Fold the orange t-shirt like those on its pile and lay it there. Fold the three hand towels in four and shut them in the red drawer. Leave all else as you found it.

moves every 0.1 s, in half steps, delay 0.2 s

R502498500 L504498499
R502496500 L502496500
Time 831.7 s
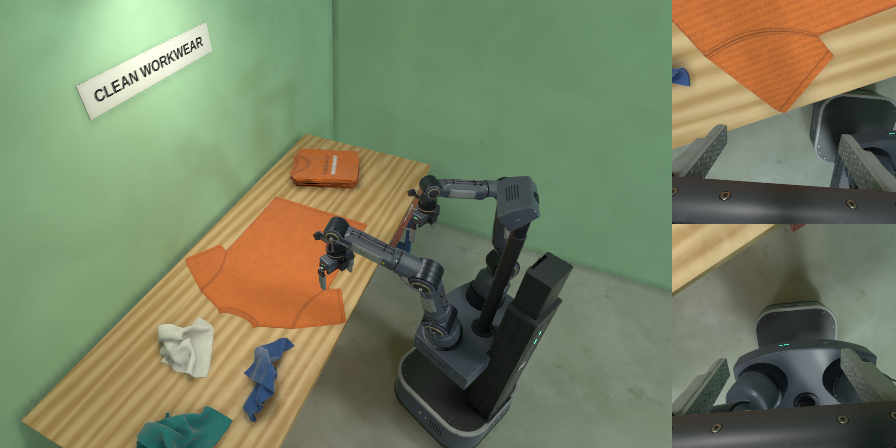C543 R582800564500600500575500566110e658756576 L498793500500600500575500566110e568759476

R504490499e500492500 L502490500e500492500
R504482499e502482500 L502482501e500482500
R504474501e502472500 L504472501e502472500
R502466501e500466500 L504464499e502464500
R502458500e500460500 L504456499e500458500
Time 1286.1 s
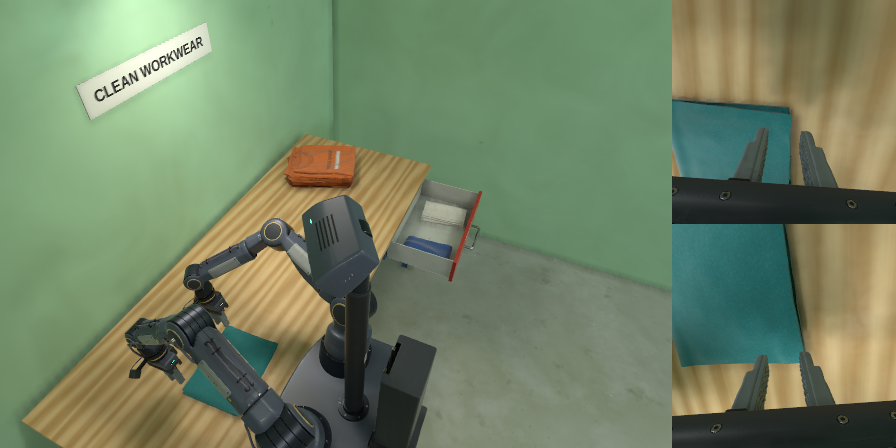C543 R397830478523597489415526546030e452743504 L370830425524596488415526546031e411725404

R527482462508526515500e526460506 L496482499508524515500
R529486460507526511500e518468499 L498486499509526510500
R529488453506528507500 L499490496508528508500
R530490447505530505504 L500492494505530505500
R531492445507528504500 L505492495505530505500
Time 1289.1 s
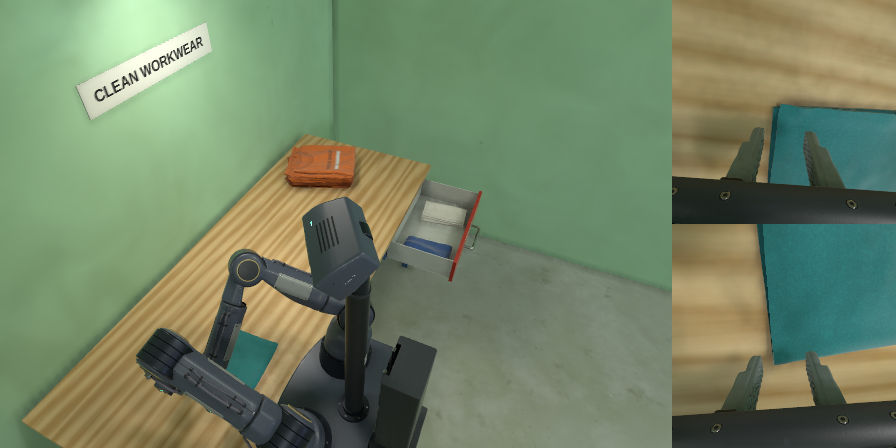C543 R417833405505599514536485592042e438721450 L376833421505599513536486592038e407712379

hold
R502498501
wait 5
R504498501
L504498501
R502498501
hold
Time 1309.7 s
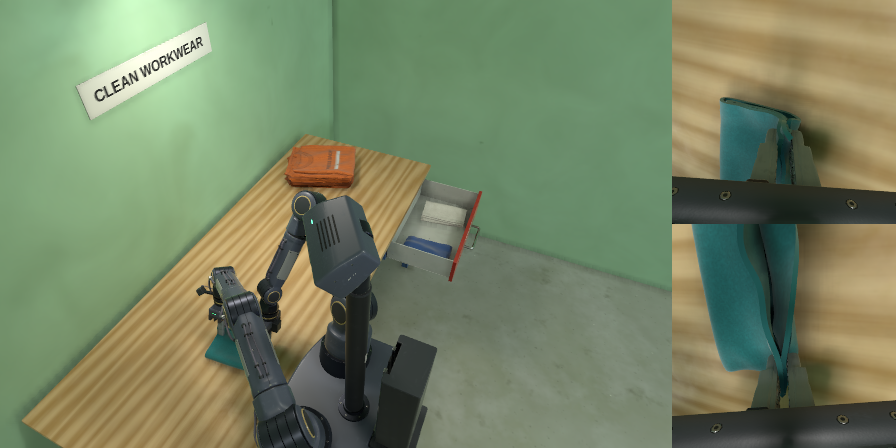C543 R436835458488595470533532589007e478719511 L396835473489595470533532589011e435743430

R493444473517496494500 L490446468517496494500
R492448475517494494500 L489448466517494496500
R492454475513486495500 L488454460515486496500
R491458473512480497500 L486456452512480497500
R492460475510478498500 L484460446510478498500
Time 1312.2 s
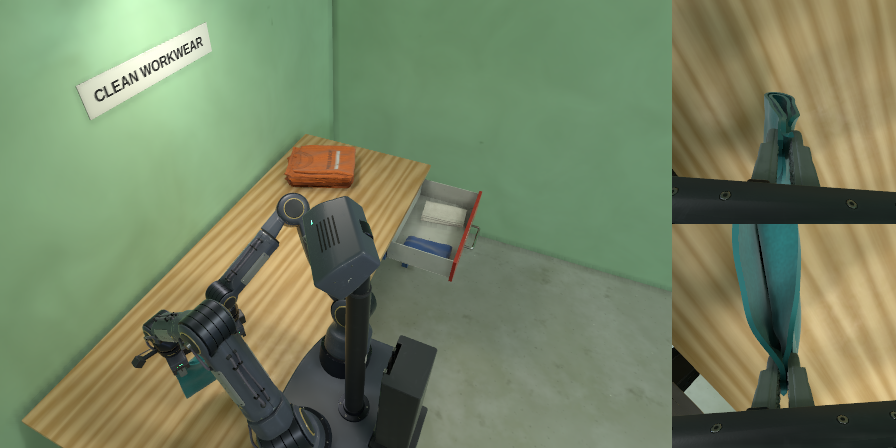C543 R419800441500600500438500579007e466708493 L384800415500600500439500579010e434691381

R476494496502468501500 L509494465500466500500
R476494496502468501500 L512494466500468500500
R474494496500470500500 L512496468498468500495
R476496496500472500500 L511496472498472500500
R481498497500476500500 L511498479500476500500
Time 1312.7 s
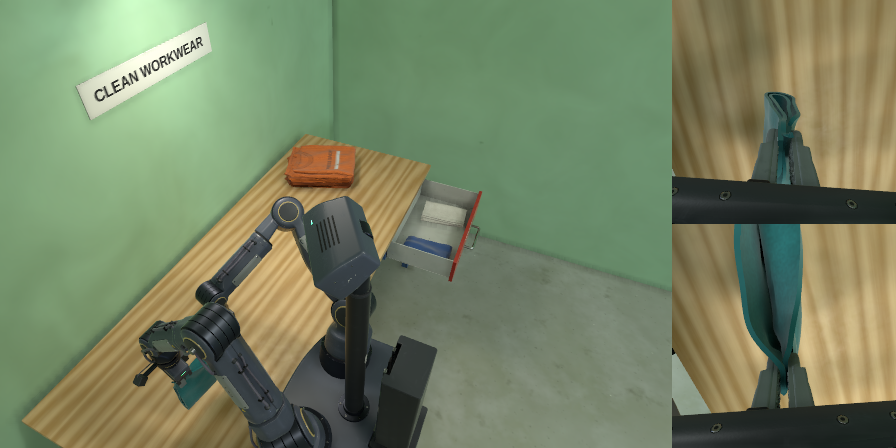C543 R412799440500600501419500559007e462712493 L386799406500600501419500559010e437688377

R485498498500482502500 L508498483500482500500
R490498501500488500500 L507498488500486500500
R496498501500492500500
L503498497500496500500
hold
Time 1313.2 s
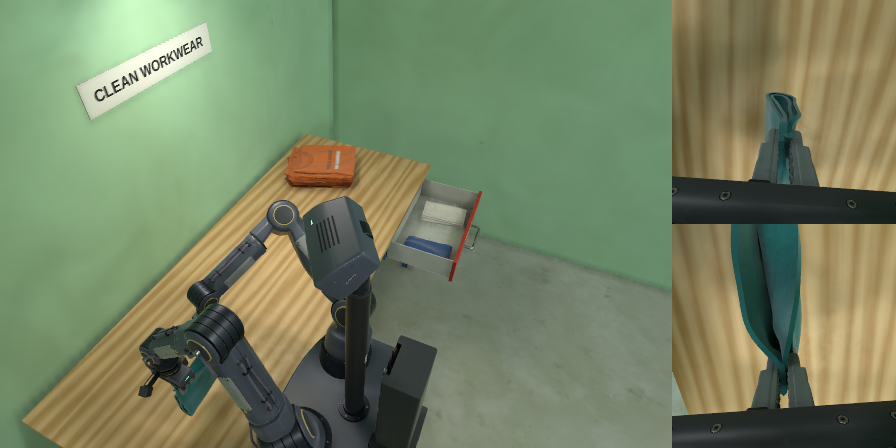C543 R407798439500600500410500543007e459715492 L388798400500600500410500543009e440686375

hold
hold
hold
R504500501 L504498501
hold
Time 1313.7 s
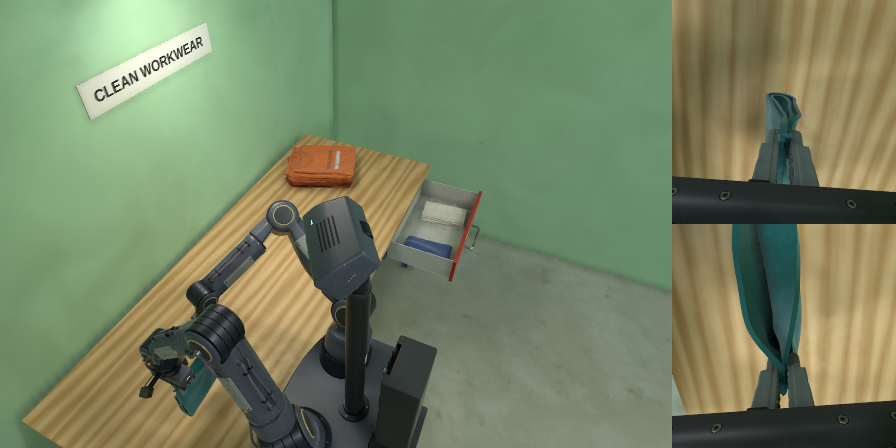C543 R407798439500600500409500541007e459715492 L388798400500600500409500542009e440686375

hold
L502500500
hold
hold
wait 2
B501499498
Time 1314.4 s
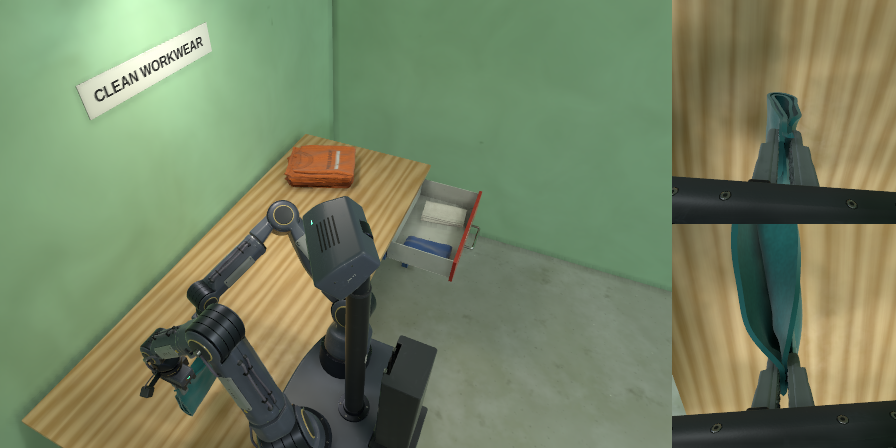C543 R407798439500600500409500541007e459715492 L388798401500600500409500542009e440686375

B504495493
B507490486
B511485478
B514480471
B518475464
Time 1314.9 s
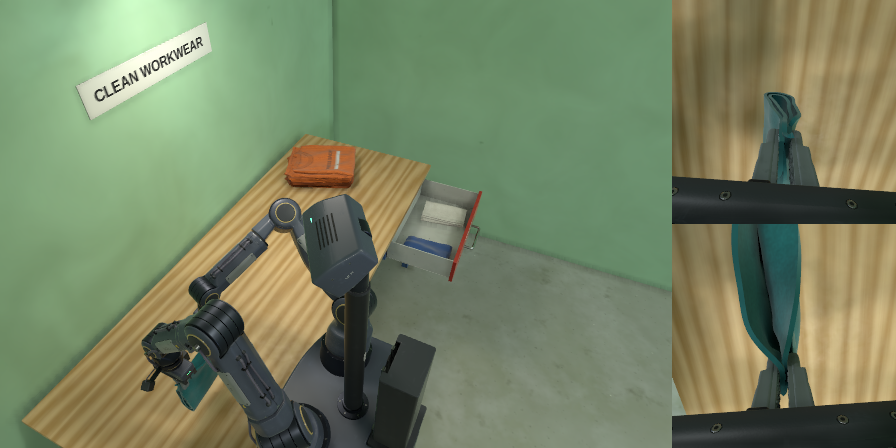C543 R407798445500600500410500544007e460715496 L388798407500600500410500544009e439686378

B521471458
B524466450
B527462444
B529458440
B532454435
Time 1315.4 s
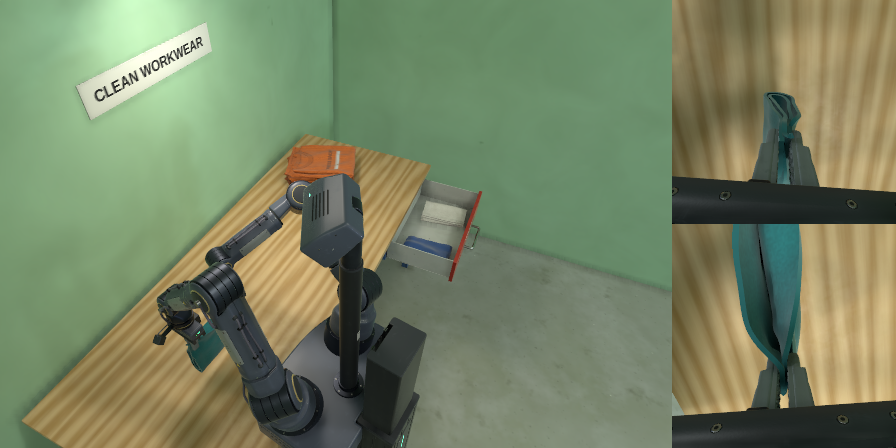C543 R413798476500600500417500556007e471715517 L388798441500600500417500556009e435686404

B534449428
B535447424
R504498501 B537445421
L503496497500504502500 B539441417
R503500503500502500500 B539440415
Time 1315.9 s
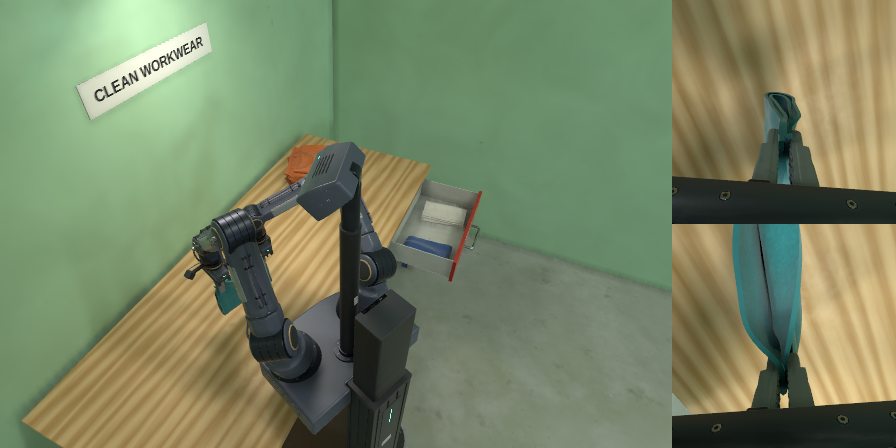C543 R432798526500600500433500575006e498715550 L400798498500600500433500574009e436686448

R504498499 B540438413
B541438411
B541437411
B541437410
B541437412
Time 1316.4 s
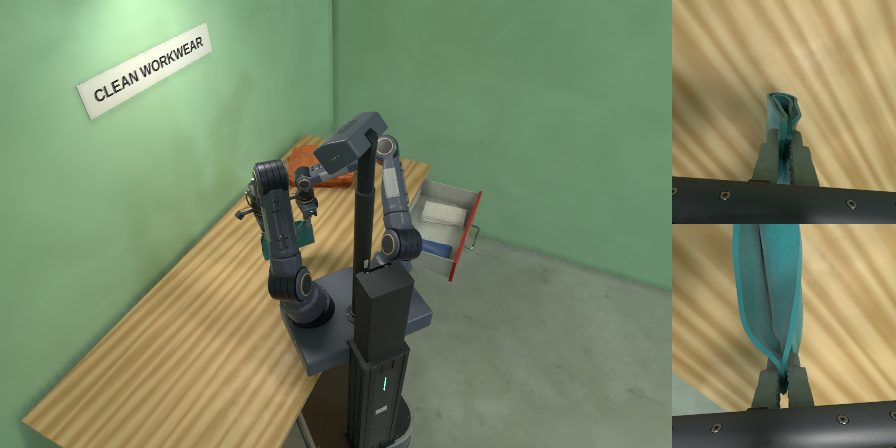C543 R473798579500600500460500592006e542715582 L433798563500600500460500592009e452686504

B541437411
B541437411
B540439413
B539441417
B538443420
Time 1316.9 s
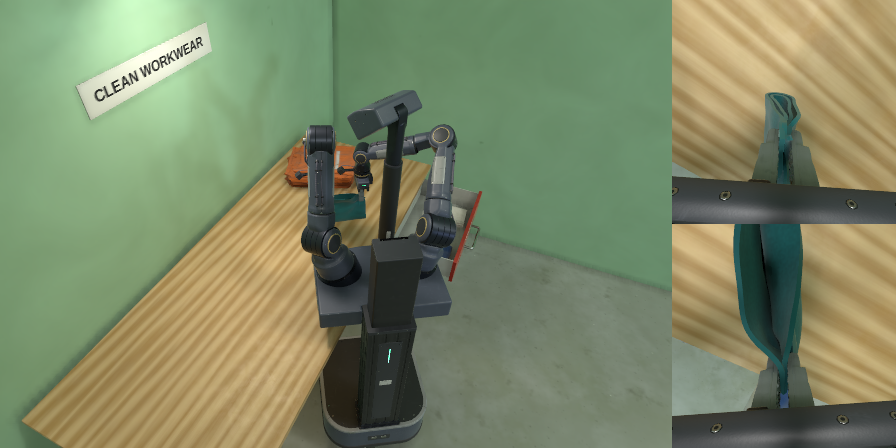C543 R529798618500600500490500600006e595715599 L486798615500600500490500600009e486686553

B535447425
B534450428
B532454433
B529458439
B526461445
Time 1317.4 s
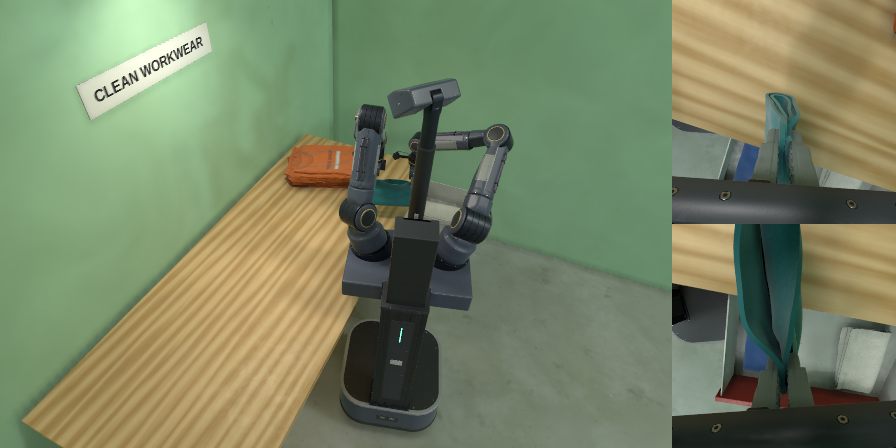C543 R586798636500600500518500598006e645715599 L544798645500600500518500598009e527686586

B524465450
B521470457
B519474462
B515479470
B512485477
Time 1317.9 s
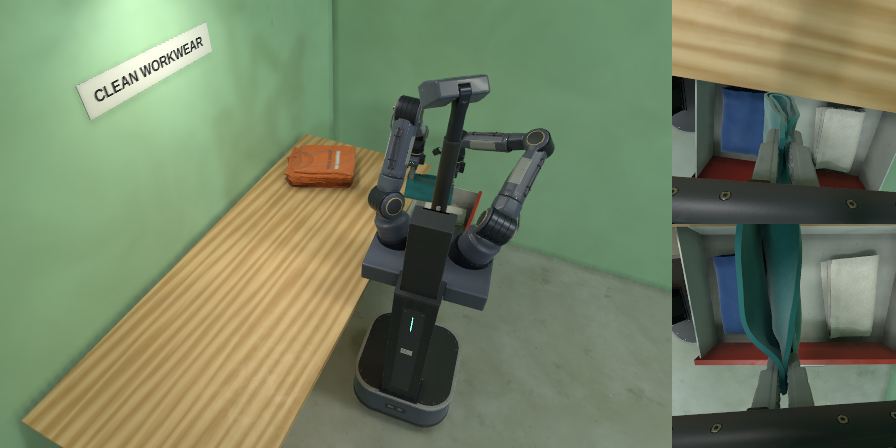C543 R625798639500600500535500594006e679715592 L586798655500600500536500593009e560686601

B508489483
B504494491
hold
hold
hold
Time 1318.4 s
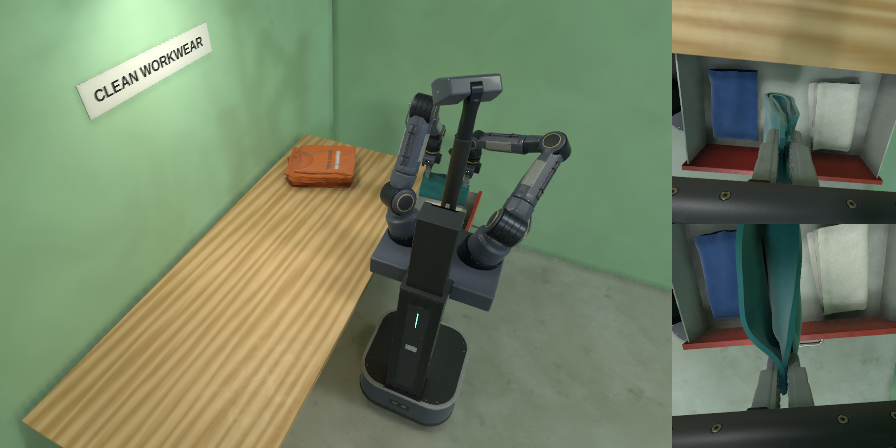C543 R639798639500600500541500591006e692715587 L601798657500600500542500591009e574686605

hold
hold
hold
hold
hold
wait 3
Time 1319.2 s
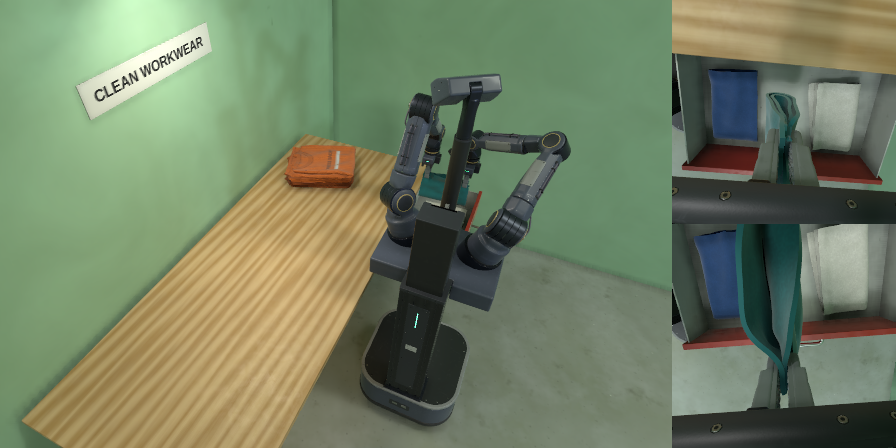C543 R639798639500600500541500591006e692715587 L600798657500600500541500591009e574686605

hold
R500500498 L500500498
R500512498 L499512496
R501528496 L499528496
R501544496498502500500 L499542494498502500500
R501552496 L500550494
R501562496498502500500 L500560494
R500564494 L501564496500502500500
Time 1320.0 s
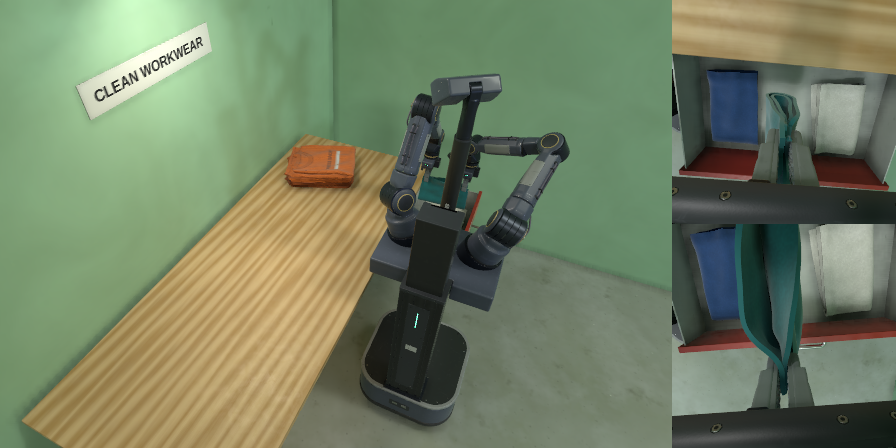C543 R639805638500600499542501591006e692717588 L600805657500600499542501591009e577688608

R499566494499500502500e506540523 L499566496498500500500
R499566496e506542523 L499568494
R499566496498502500500e502542524 L499566494498502500500
R499566494498502500500 L499566494498502500500
R499566494497502503500 L499564494496502501500
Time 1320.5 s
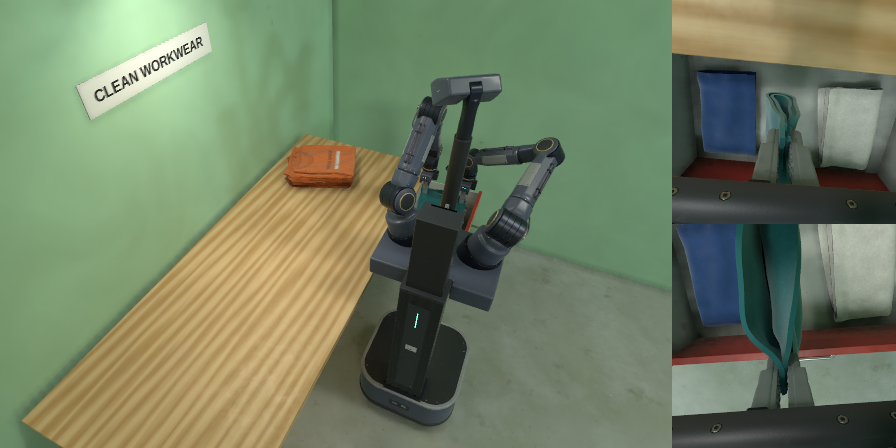C543 R639822638499600498541503591006e693725594 L600822656499600498541502591009e585696617

R499568494495502503500 L499568494494502501500
R497566495495502503500 L499566494493502504500
R497566495492500502500 L498566492493500504500
R496566493493500504500 L496566493493500504500
R499566494491500504500e499560519 L497566497490502502500
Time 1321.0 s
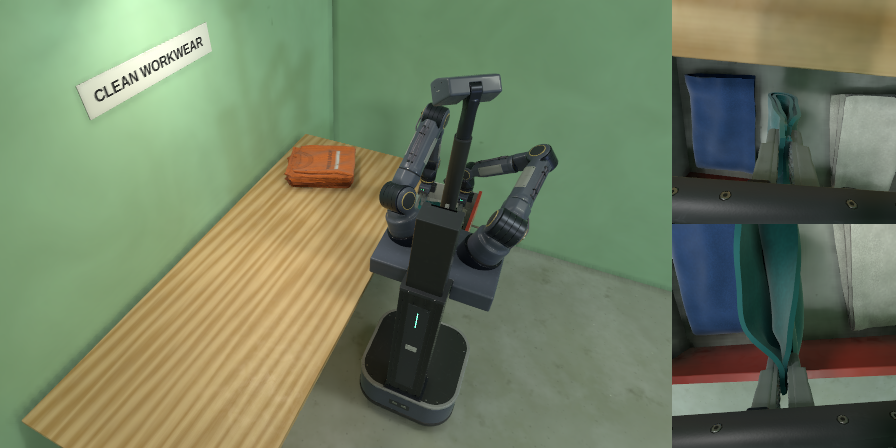C543 R639840637497600494542507590006e692736600 L600840655497600493542507591009e591707628

R499566496487502507500e504572515 L500564498485502506500
R500568500480502509500 L500566500480500509500
R504560507476500510500 L504562507476500512500
R508556515474500511500 L506558515474500513500
R512554524474500513500 L510556524474500511500
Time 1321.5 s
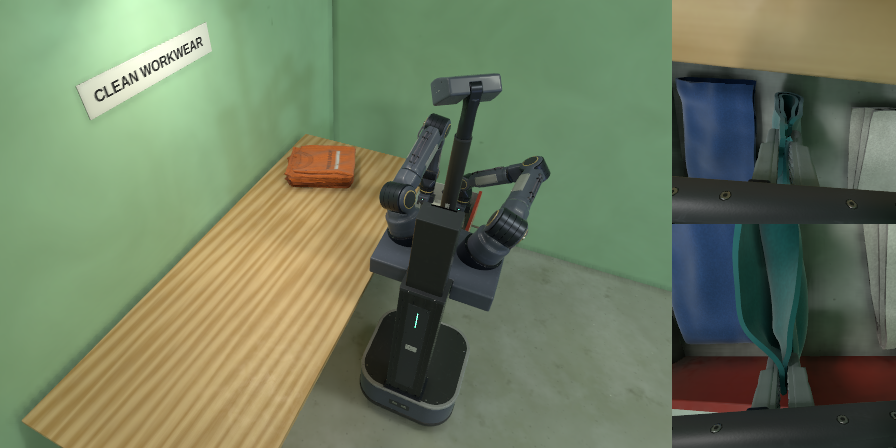C543 R638857636491598481541521589006e692752605 L600857655491598481541520589009e597724638

R513552528478500512500 L511552528478500510500
R514552531482500509500 L514550531480500509500
R514550531485500506500 L514550531484500508500
R512544530489500505500 L514544530489500505500
R513538526493500504500 L513536526492500502500
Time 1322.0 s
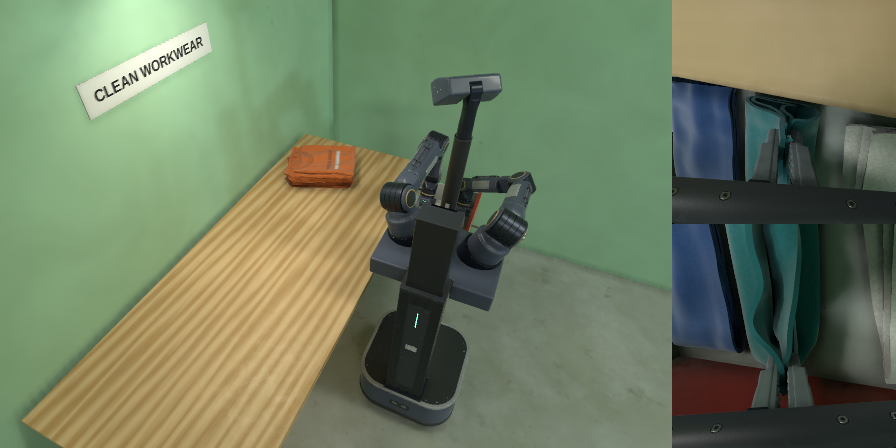C543 R642871643482591462538542582006e685773608 L603871662483591462538542582009e600748645

R509528520 L509526520
R508520515 L506520515498500500500
R504510507 L504510507
hold
hold
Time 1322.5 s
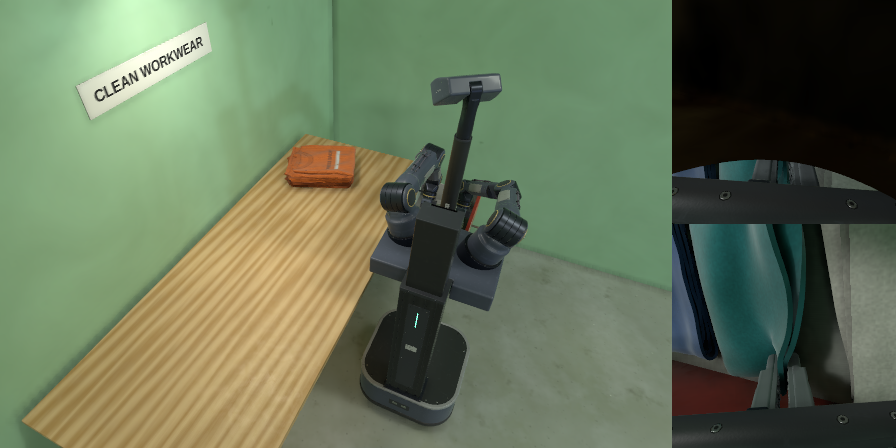C543 R644879649480588457537547580007e675785610 L606879668481588457537547580009e599764648

hold
R500500494500500498509 L497502497500500500514
R499498490500500498519 L497500495500500500517
R498496490 L496498493
R498496490502500500525 L496496493502500501523
R502494500 L500494498
R504492507 L503492505502500500511
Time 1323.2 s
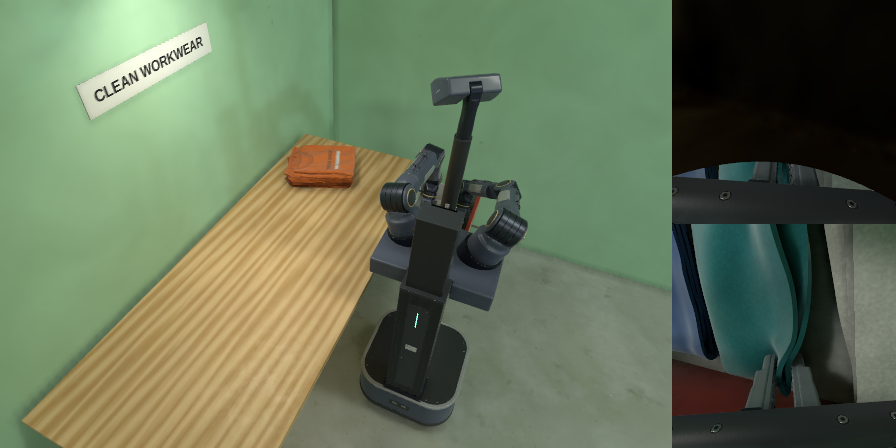C543 R644879648480588457537548580020e675785610 L606879667481588457537547580009e599765648

R506490515502500500500 L508490515
R509488520503500497500 L509488520503500497500
R512486524507500496500 L510486524507500496500
R512482524509500496505 L512484524509498496500
R512476522511500495500 L512478522511500495500
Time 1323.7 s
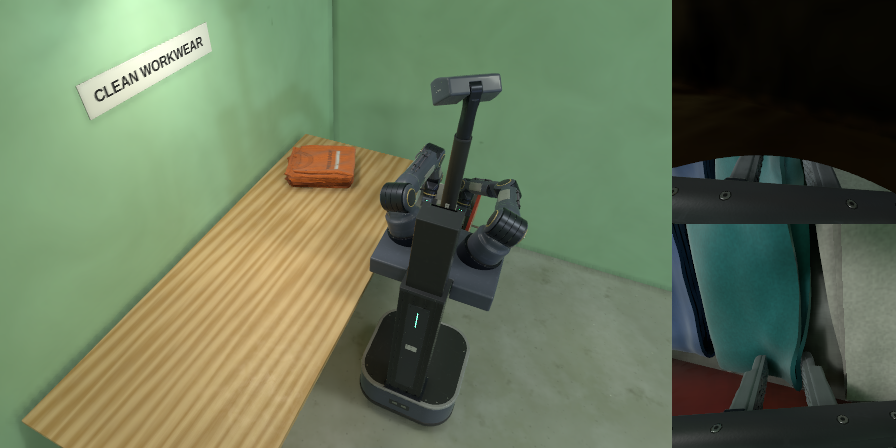C543 R645877651481589458537546581032e675784611 L607877670481589458537546581034e599764648

R509470520513500495500e520478499 L509470520513500495500
R508462515513500495500e526468497 L506460515513500495500
R507454511513500495504 L504454509511500495500
R506438509515500492496 L504438507515500494500
R504422509520500491500 L504422507520500491500
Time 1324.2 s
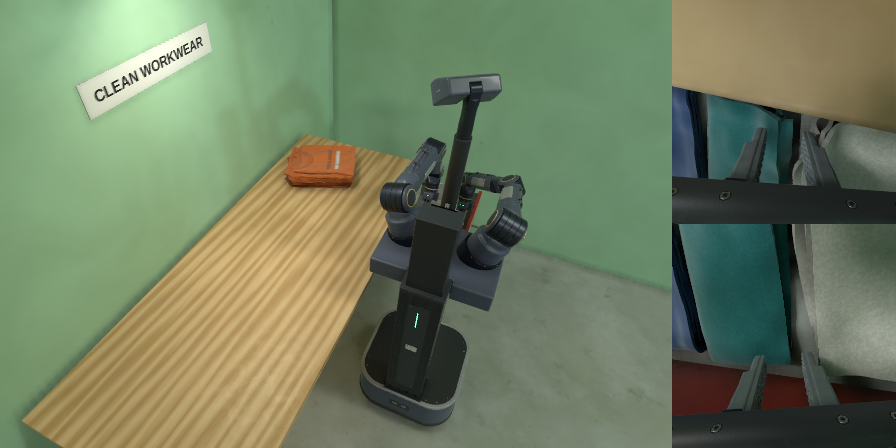C543 R648871657484593467539536585037e678778611 L609871675485593467539536585034e599756647

R503416503520500491500 L502414501522500490500
R501412498520500491506 L501410496520500491500
R497412488518500491500e531418476 L499412488518500491500
R495416481518500491500 L496416483518500491500
R495436481515500494500 L496434483515500494500
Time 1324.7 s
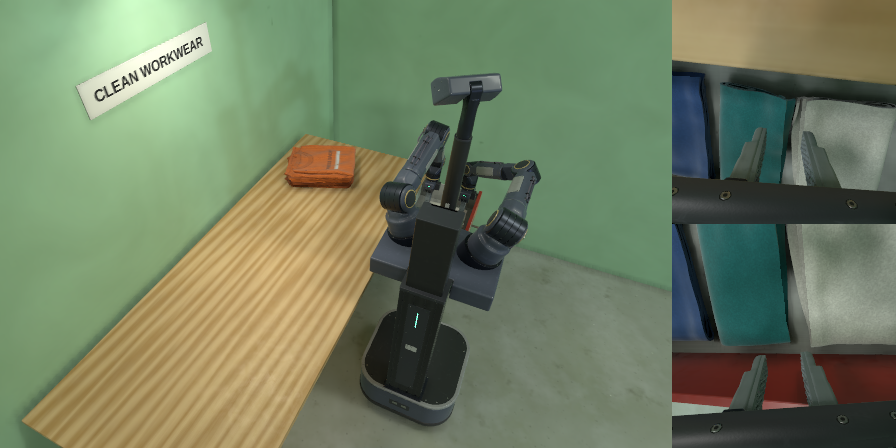C543 R649852659492598483541519589033e687757608 L610852677493598483541519589034e598732642

R496460485509500496500 L496460485510500498500
R498482492 L498484492504500499500
hold
R500498498 L500498498
hold
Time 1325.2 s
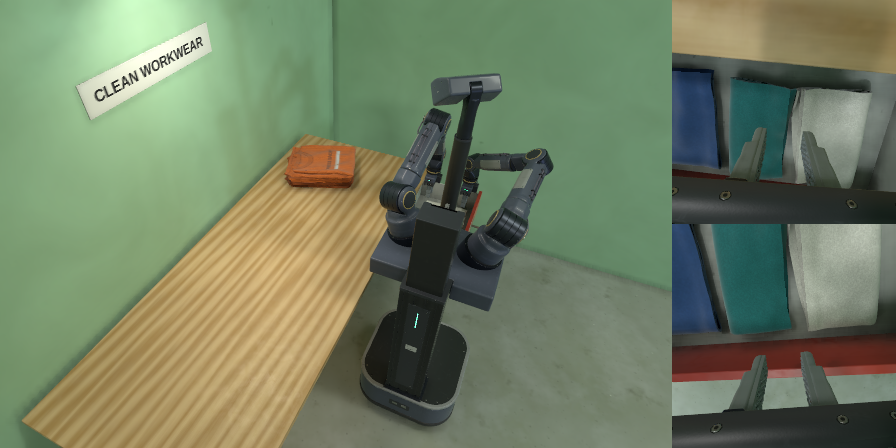C543 R648838655497600494542507591033e691743603 L610838673497600494542506591034e595716634

hold
hold
R501504504500494500500 L494486493
R503508512502486500500 L486472487502500500500
R503512518502480500500 L481458482503500497500
R502514522502476500500 L478452477503500497500
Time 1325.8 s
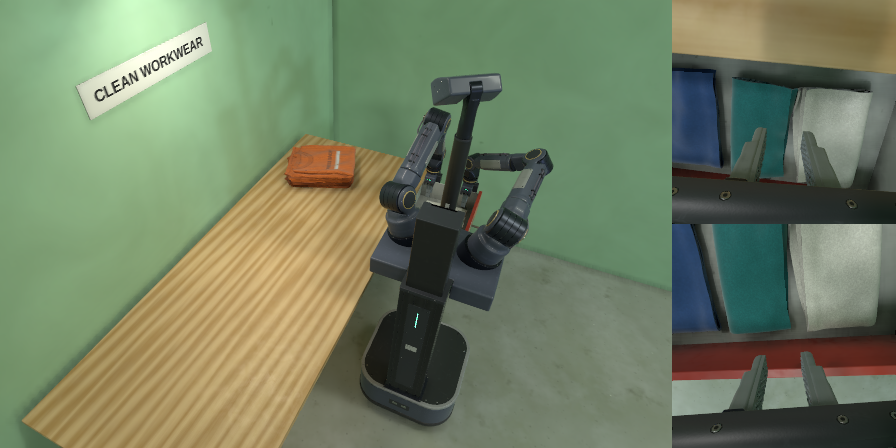C543 R649839656497600493540507592033e691743603 L609836673497600494542507591034e595715633

R502518524502472500500 L475446475504500499500
R503522526504470499500 L473442474504500499500
R503524528504470499500 L471442474504500499500
R503526528504470499500 L473446474504500499500
R501528527502468501500 L473452474504500499500
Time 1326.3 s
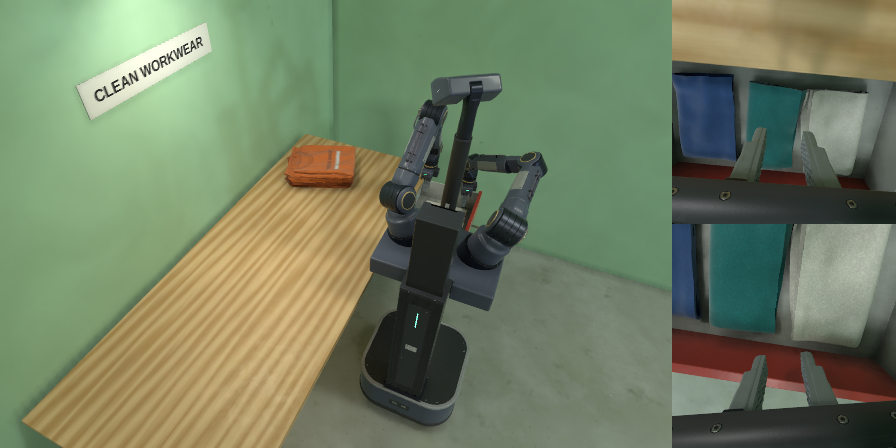C543 R650844662499600495517505598033e688748606 L603823667499600498542502591034e588703626

R500528525502468501500 L472454472
R500530523502468500500 L470456473
R500530523504470499500e486540510 L472456472500500500500
R500532523504470499500 L470458473
R500534523502470501500 L470460473
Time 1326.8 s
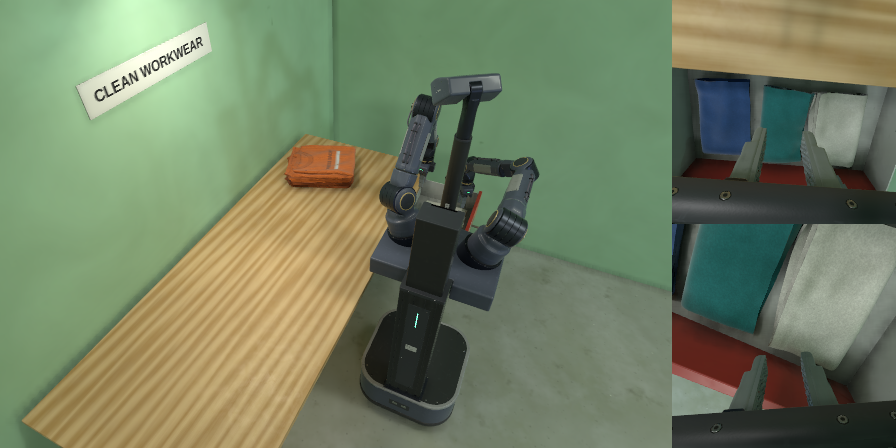C543 R650851669500600496489504599033e684757610 L596811661500600500542500591034e579692616

R498536523502468501500 L470460471
R497538521502468501500 L470462471
R497538519504468499500 L470464473
R499536519504470499500 L473468474
R498534517502474501500 L475474475
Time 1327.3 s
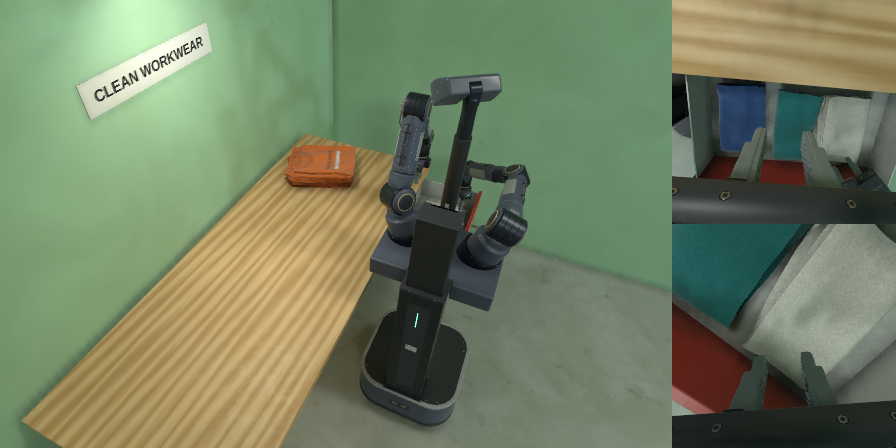C543 R650861675500600498462502592033e679767612 L588801654501600500542500591034e569685606

R497530513502478501500 L480478478
R498524509502482500500 L483484484
R500516506502488500500 L489488488
R499508502502494500500 L492494492
hold
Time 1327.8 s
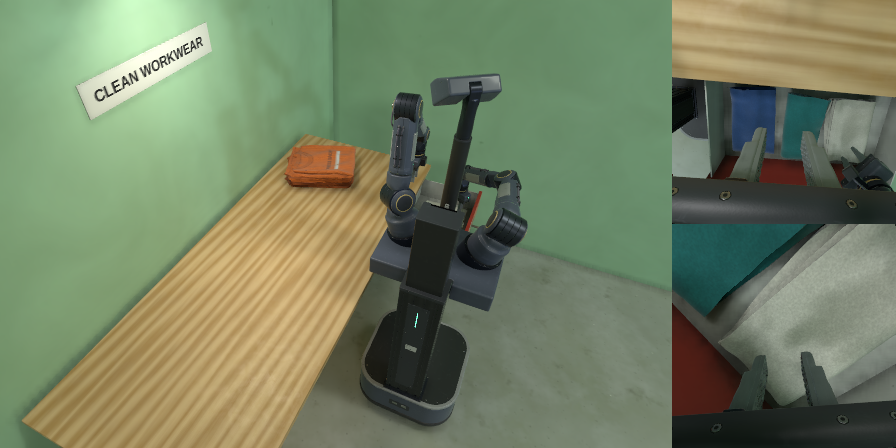C543 R649869679500600499444501583033e673775613 L583796649501600500542500591034e559682599

hold
R501498498500500500500
R501498498
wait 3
L501498498
R502496500 L503498497
hold
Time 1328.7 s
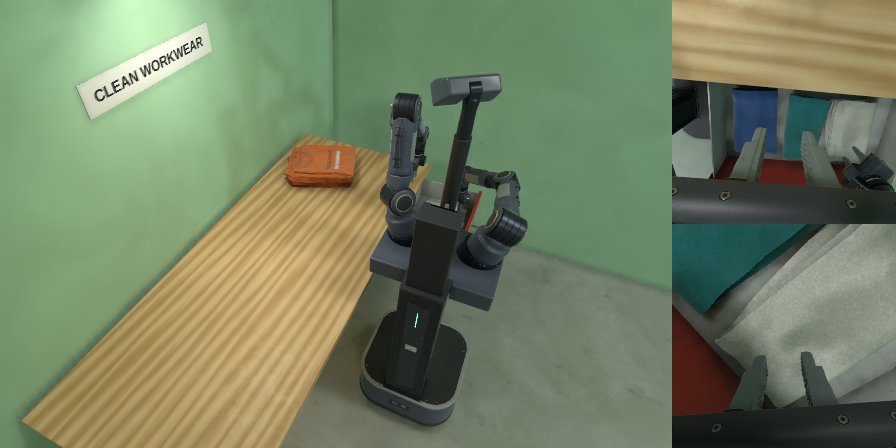C543 R649870680500600500442500582033e672776613 L582796649500600500542500591034e558682598

hold
hold
R500480502499508502500
R503460503499516504500
R503448505499520504500
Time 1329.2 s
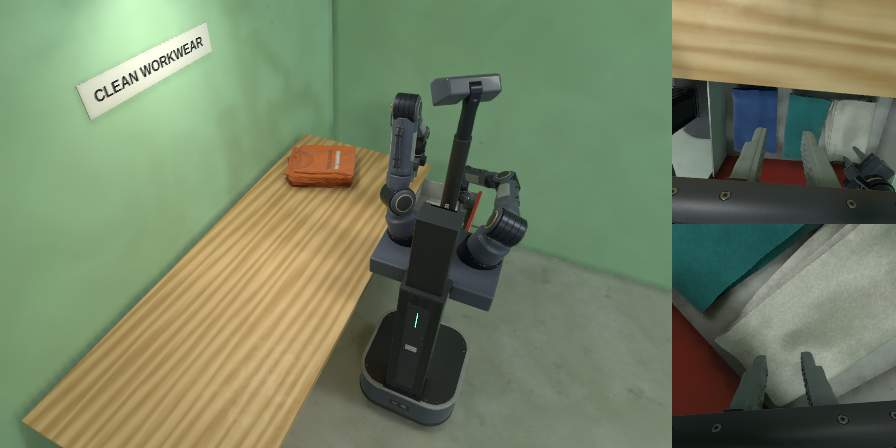C543 R649869680500600500443500582033e672776613 L582796649500600500542500591034e558682598

R503450503497520505500
R503448505497520505500
R503452505497518505500 L500498498
R500468502499510502500
hold
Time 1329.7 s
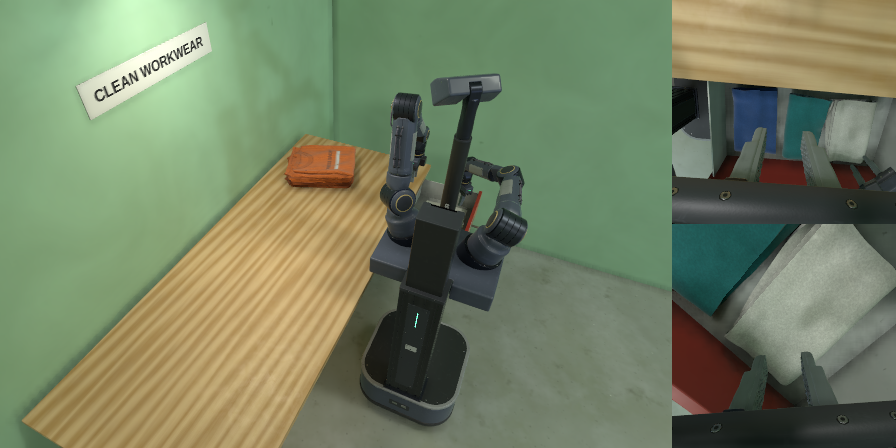C543 R650857682496600498458500591033e675769613 L582796649500600500542500591034e558682598

hold
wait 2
R496500491500494500506e504506499
R487500483500488500517e511504495
R477502473501482498500
R472504470501476498529
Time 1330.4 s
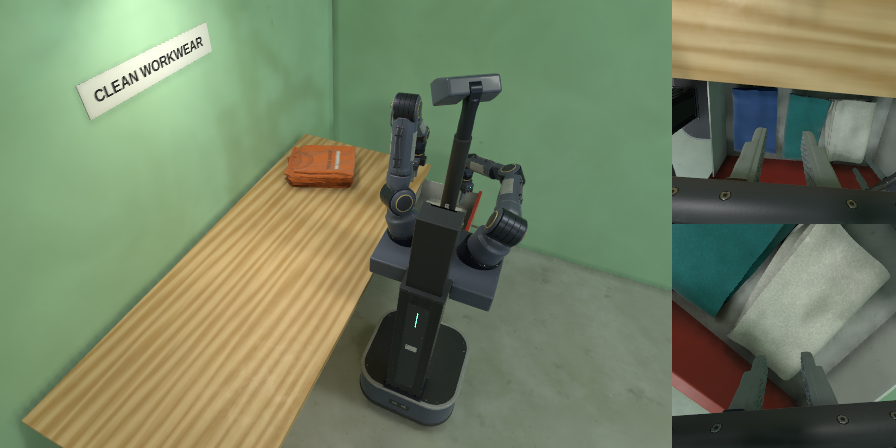C543 R650854682495600498459500591033e675767613 L582795649500600500542500591034e558681598

R466508465501472498500
R464510464502472500530
R461514460502470500500
R460516459501470498511
R457516460501470498500
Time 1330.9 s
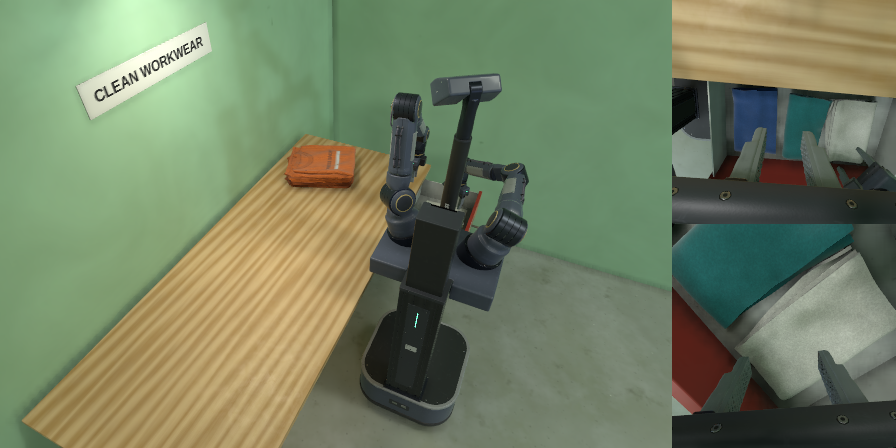C543 R642856674497600498441500581073e678765612 L582795649500600500542500591034e558681598

R454518458501470498509
R451522453502470500500
R445526448502470500508e487510505
R445530448500470500500e483518506
R451534455500472500504
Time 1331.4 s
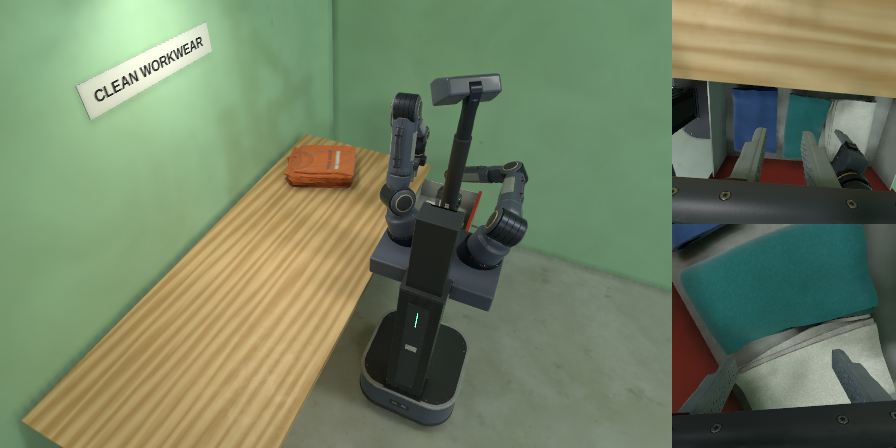C543 R631861664499600499422500562093e676764613 L582795649500600500542500591034e558681598

R463542460500476500500
R477548467502482500500
R488552478
R495550489
R499542494500500500500
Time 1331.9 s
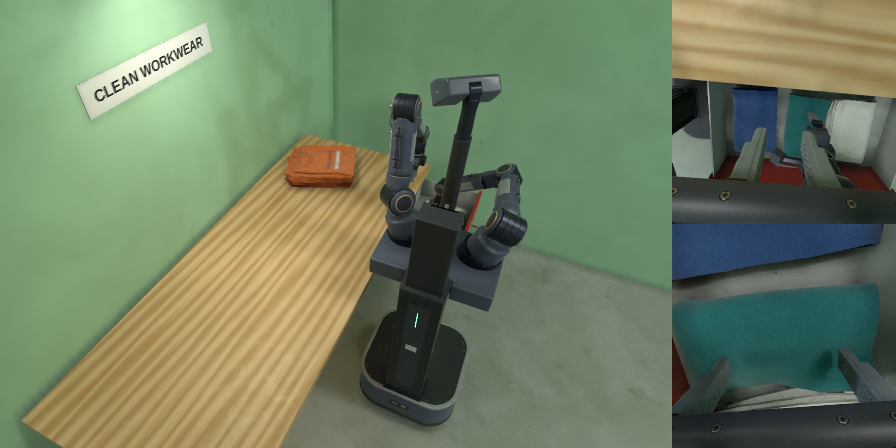C543 R620871653500600500410500543105e672769614 L582795649500600500542500591034e558682598

R501530496
R500516494
R497510488
R496510485e503512497
R495510481
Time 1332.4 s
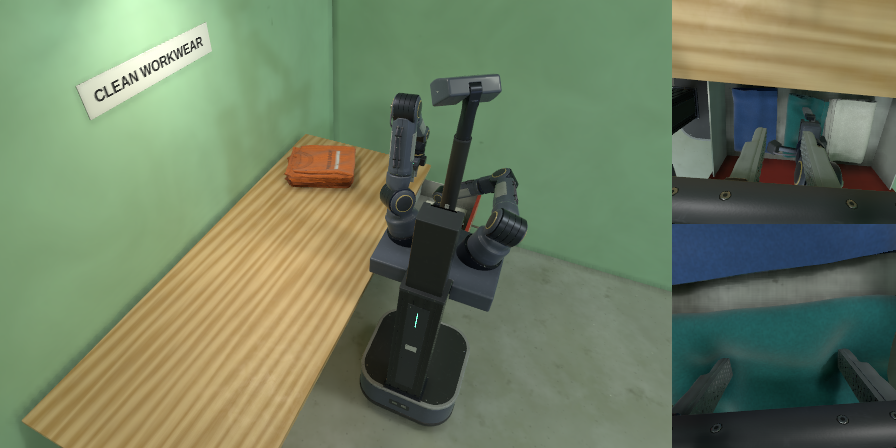C543 R619879652500600500409500542104e669774615 L582795649500600500542500591034e558682598

R495510479
R493508479
R493508481
R494510483
hold
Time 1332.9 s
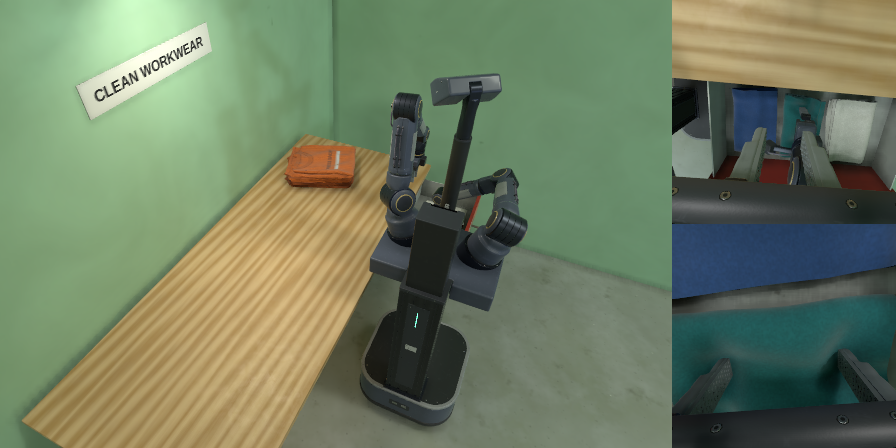C543 R618879649501600501409500542104e670773614 L582796649500600500542500591034e559681599

R497506488
R498498490
R498486492
R501466498
R505450505499502502497
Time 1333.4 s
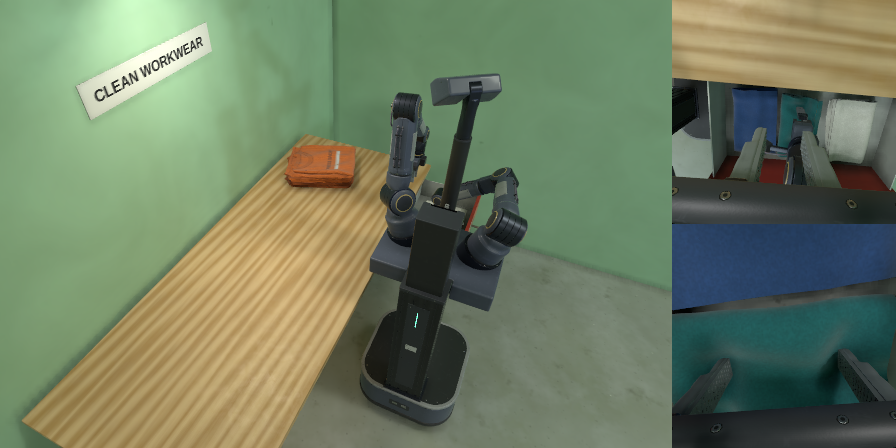C543 R617879647501600500409500542104e670773615 L582796649500600500542500591034e559681598

R510442516500506500500
R517440525500510500489e519470495
R528430536500516500500e525468494
R542418543500522500485
R549416545498526500500
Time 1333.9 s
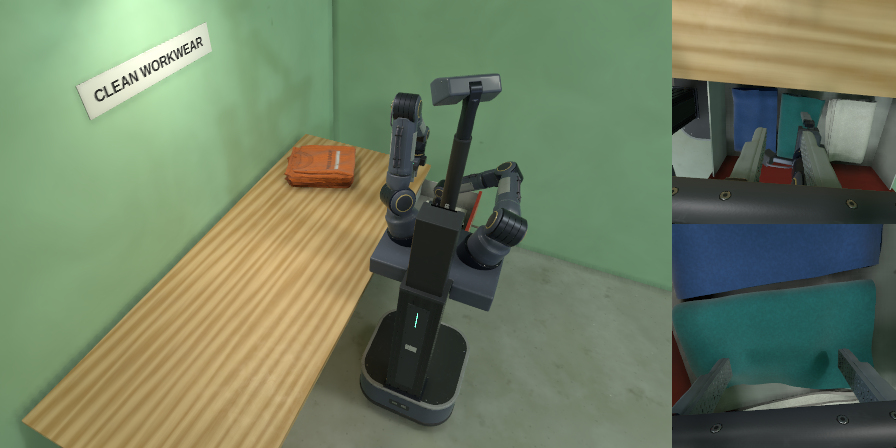C543 R619868650500600500411500545102e673765614 L582795649500600500542500591034e558681598

R552426540497530503495
R559436536497534503500
R561446528495534503500
R548460519495526503500
R534476510497518503500
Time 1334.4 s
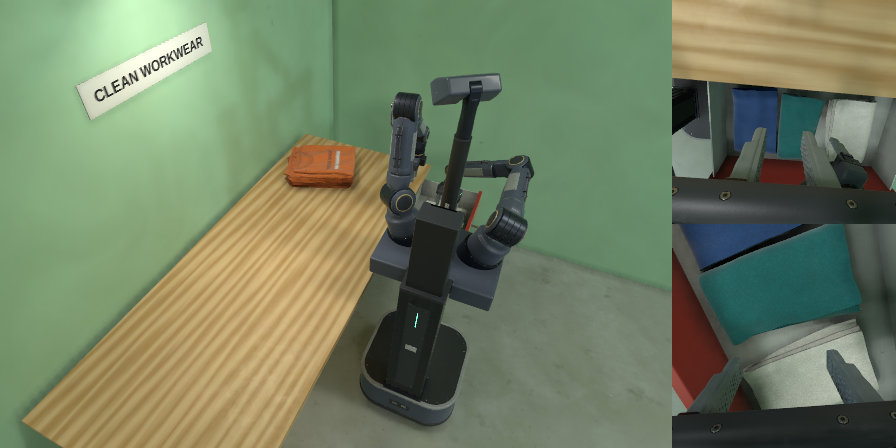C543 R631849661499600498424500565082e681755611 L582795649500600500542500591034e559681599

R515490502
R506496499500502500503
R501498498
hold
hold
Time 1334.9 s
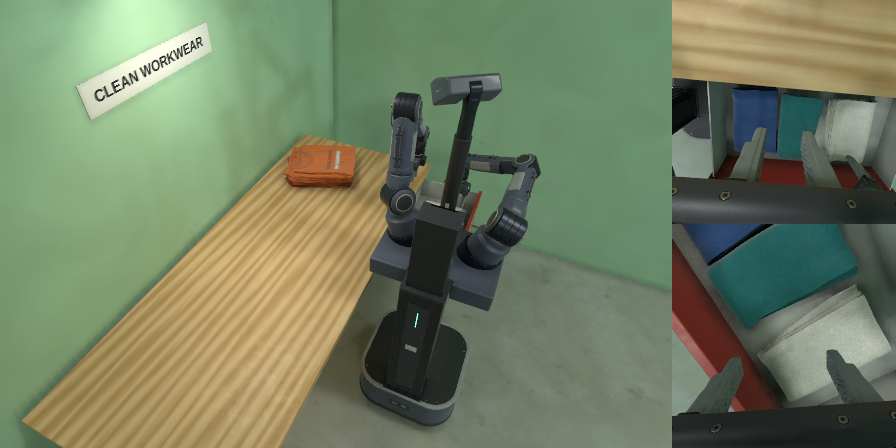C543 R639843664496600496434500575082e684753609 L582795649500600500542500591034e559681598

R500500498500500500497
hold
hold
hold
R508494492500506502500e516506492
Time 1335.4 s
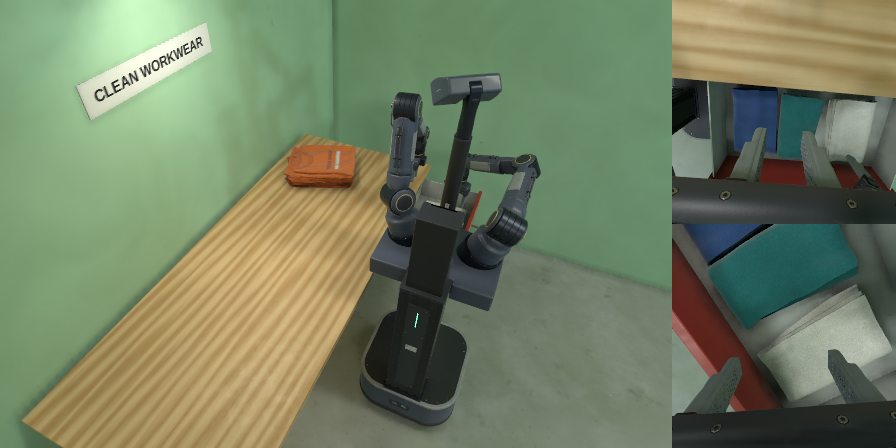C543 R639843664496600496434500575085e685753609 L582795649500600500542500591034e559681598

R517492485498512507497e529504484
R528490480496518509500e538498478
R533488477494520510500e539494475
R536488472493522512500e548502469
R538490470493524514496e549502467
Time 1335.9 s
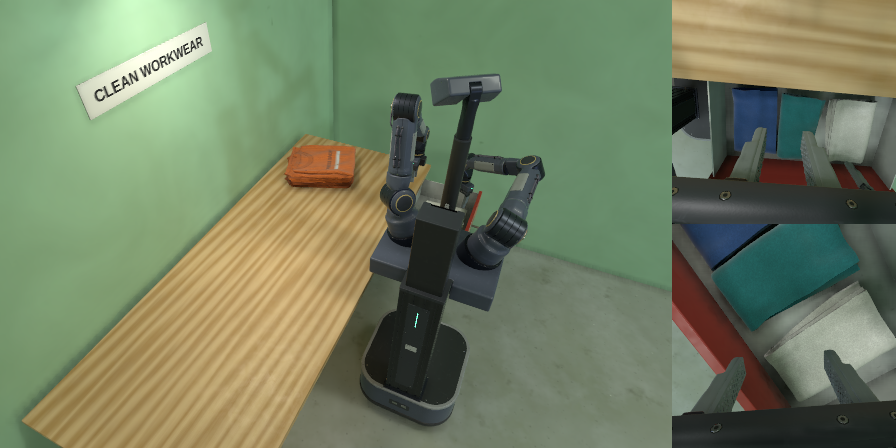C543 R642842662492600495440499580077e689753606 L582795649500600500542500591034e558681598

R538492470493526514500e545502468
R537494468493528512500e546502463
R535494468493526512500e542504464
R532496471493526514496
R530498474493526514500
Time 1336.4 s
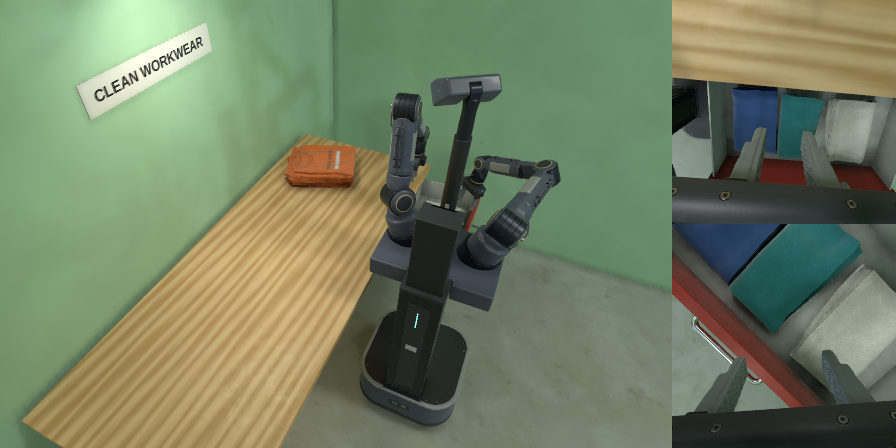C543 R652840655480598492459499591073e701752598 L582795649500600500542500591034e558682598

R530498472496526516500
R529500470498526515500
R529504470498526515496
R529508468498526515500
R529512468500526516500
